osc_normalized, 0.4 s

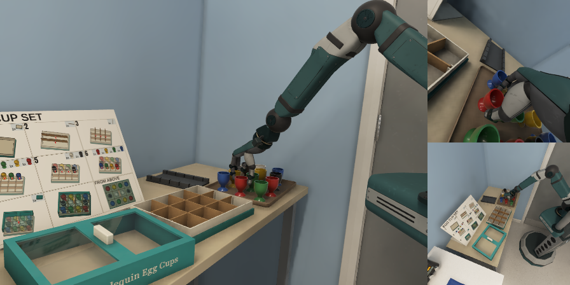R 540 378 61, 0 0 -100, 80 60 0, 34, tips 15 13 124, 15 80 126, 6 44 74. Base. Camera -521 615 354, 98 -13 -16, -12 -99 6

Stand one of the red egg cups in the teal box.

[0.000, 0.000, 0.000, 0.000, 0.000, 0.000, 0.54, 0.001, 0.017, 0.000, 0.000, -0.017, 0.000, 0.000, 0.000, 0.000, 0.000, 0.000, 0.000]
